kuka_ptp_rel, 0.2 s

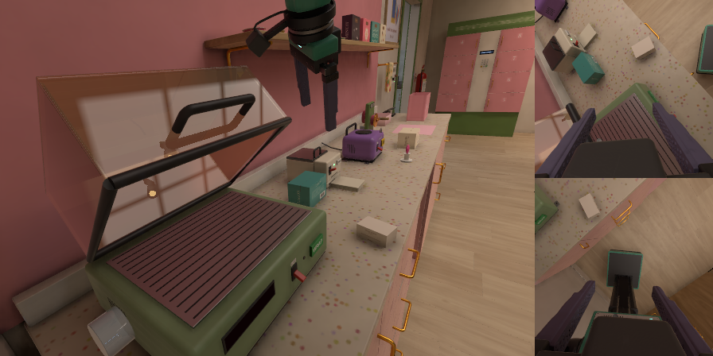R joints 133 10 -72 82 134 -115 89, 329 34 498, 0 0 -100, 0 -100 0, 80. L joints 151 -7 107 107 59 83 13, 412 422 393, 44 -21 -87, -89 -21 -40, 80. Torso joints 887. Camera -57 586 466, 92 -12 -38, -16 -98 -9

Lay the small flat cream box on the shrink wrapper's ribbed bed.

R: PTP_REL {A1 0.02, A2 -0.05, A3 0.01, A4 -0.05, A5 0.00, A6 -0.02, A7 0.01}
L: PTP_REL {A1 -2.24, A2 -2.09, A3 4.68, A4 0.91, A5 -0.20, A6 0.37, A7 -3.00}
L: GRIP(80.0)
